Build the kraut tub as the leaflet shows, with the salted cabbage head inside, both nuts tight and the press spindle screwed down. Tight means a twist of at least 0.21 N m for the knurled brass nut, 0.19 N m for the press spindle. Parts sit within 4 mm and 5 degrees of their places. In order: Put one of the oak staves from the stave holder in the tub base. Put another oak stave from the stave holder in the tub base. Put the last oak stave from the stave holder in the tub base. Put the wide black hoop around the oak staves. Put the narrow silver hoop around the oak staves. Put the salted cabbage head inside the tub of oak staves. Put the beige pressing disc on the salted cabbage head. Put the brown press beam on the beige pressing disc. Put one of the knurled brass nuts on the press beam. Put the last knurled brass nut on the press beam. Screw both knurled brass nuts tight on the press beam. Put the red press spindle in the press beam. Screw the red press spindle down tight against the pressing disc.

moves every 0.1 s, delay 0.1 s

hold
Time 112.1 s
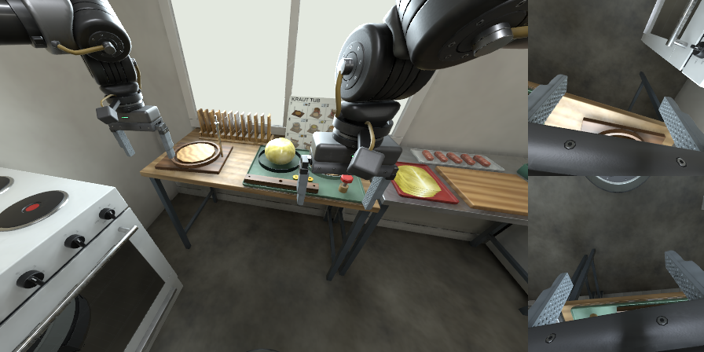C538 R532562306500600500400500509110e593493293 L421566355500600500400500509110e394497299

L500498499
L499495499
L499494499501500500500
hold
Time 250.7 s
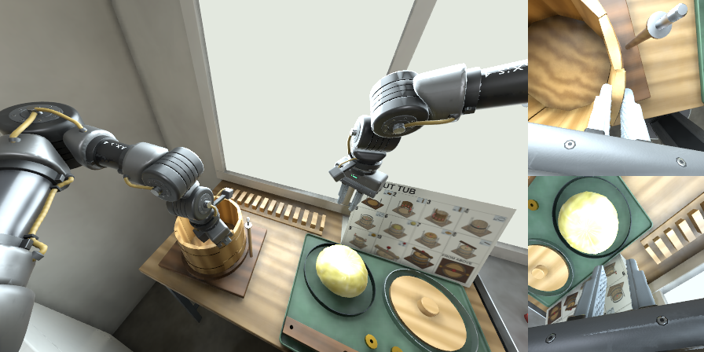C538 R559596336501600499435501576025e601502296 L471624326519597518568500427012e402537325

L500505500
L499505500
L499506500
L500506500
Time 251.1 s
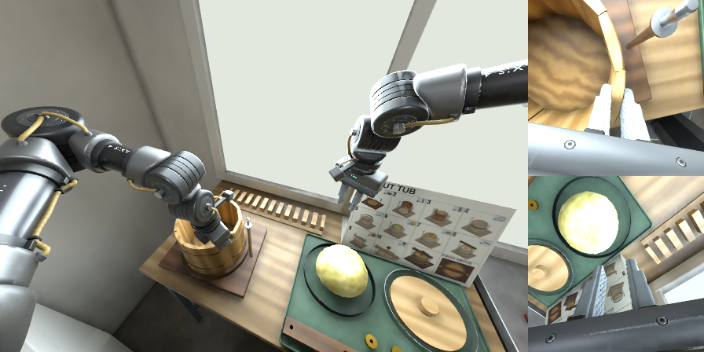C538 R559596336501600499435501576025e601502296 L471627326519597518568500427012e402540326

L500505500
L500505500
L499505500
L500500500
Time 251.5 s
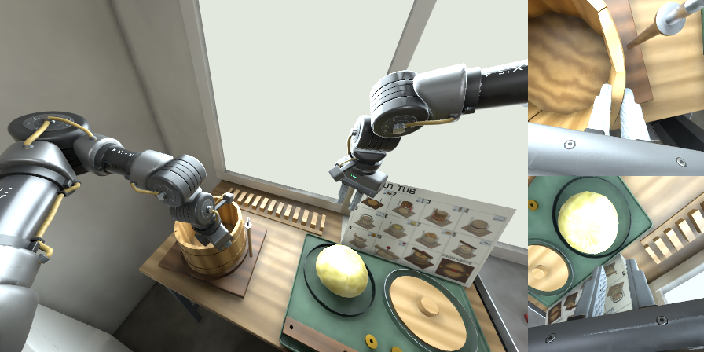C538 R559596336500600499435501576025e601502296 L471629326519597518568500427012e402542326

hold
hold
hold
hold
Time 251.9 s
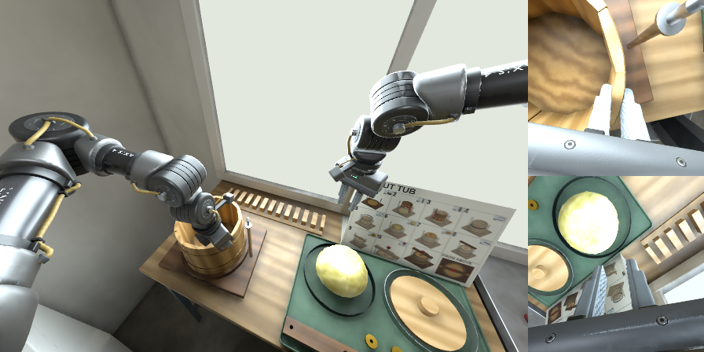C538 R559596336500600499435501576025e601502296 L471629326519597518568500427012e402542326

hold
L500500500500500500514
hold
hold
hold
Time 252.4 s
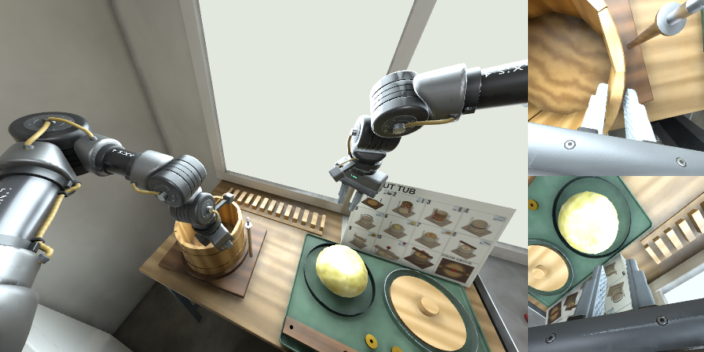C538 R559596336501600499435501576025e601502296 L471629326519597518568500427026e402542326

R500500500500500500540
R501501499500501500540 L499495500
R503504497500502501540 L499488500
R508509493499504501540 L501475499
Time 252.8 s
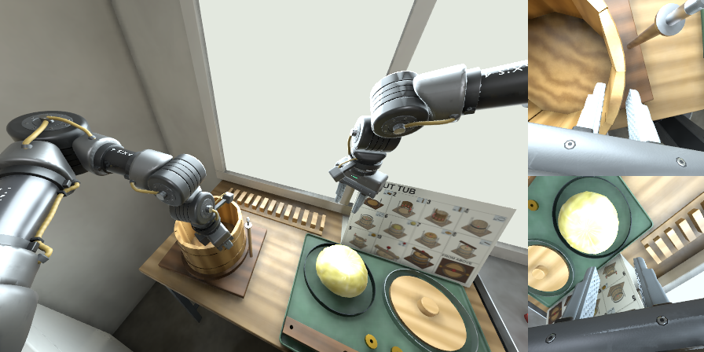C538 R559596335500600499436501577049e601502296 L471628326519597518568500427026e402541326

R513515489498507502540 L503460498500501500540
R519521486498511503535 L512453494500504500540
R523526483498514504500e536526495 L524456487500507500540
R525530480498515504500e542533493 L539467480501512500540
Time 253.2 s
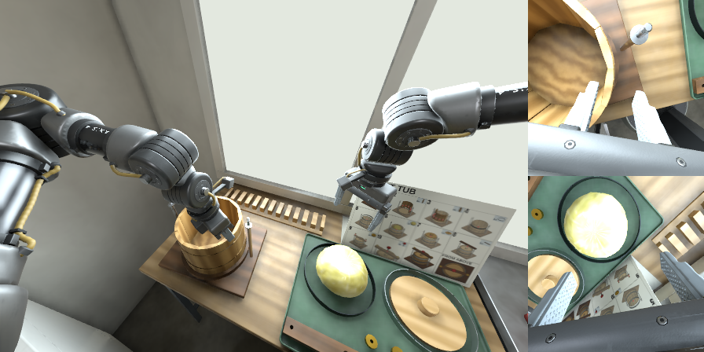C538 R565603331497600497446501584106e609506295 L474611325520596517565500424049e402530323

R527533479498516505500e541533488 L550480475501516500540e548476505
R527533480498516505500e539532484 L556496476500519499536e554491509
R527532480498516505500e541538481 L557509481500521499500
R526531480499516505500 L553523491500522498500
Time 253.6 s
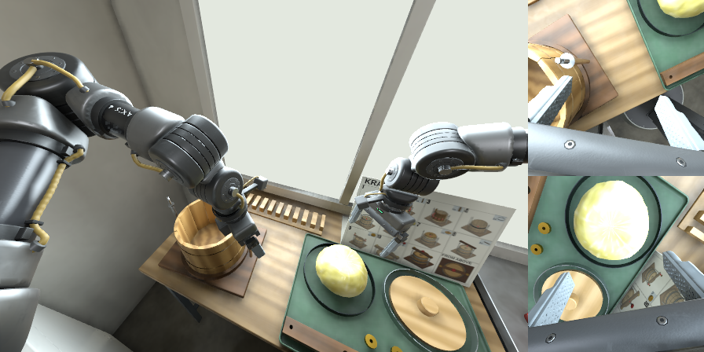C538 R576617322489599496467501595106e626520291 L495605315524596513545501411106e420520325

R526532480499517505500 L549536500500522498500
R524533481499517505500e532536472 L542545508500521498500
R522535482499517506500e531540469 L537550513500520497500
R520537485500517506500 L531552517501518497500
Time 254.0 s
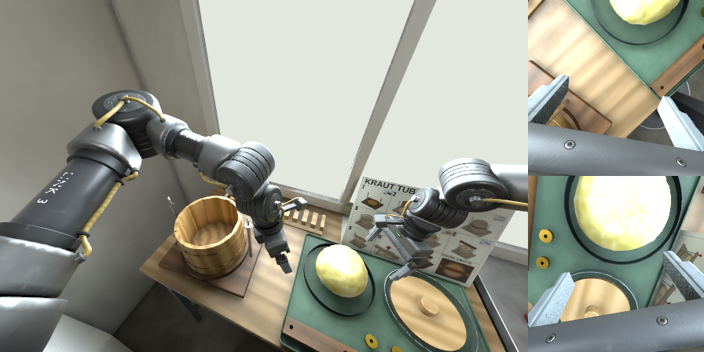C538 R587631314480598498492500600106e642536280 L515621315529596504515500401106e439534331

R516540488501517505500 L528554518501518498500
R511541491501517505500 L526554518501518498500
R508541495501517505500e511534481 L525554519500517498500e523539498
R505538498501515505500 L524551519500516498500e526534496
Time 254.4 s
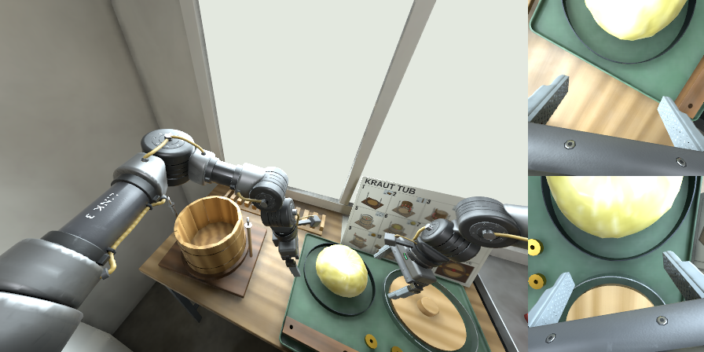C538 R594648309472596505517500598106e651551269 L528643323531595496488500401106e448553333

R502532499502512504500 L522546517501515498500
R500523500501508502500 L516537513501512499500
R499514501501505501500 L510524509501508499500
R499507500501503501500 L504512506
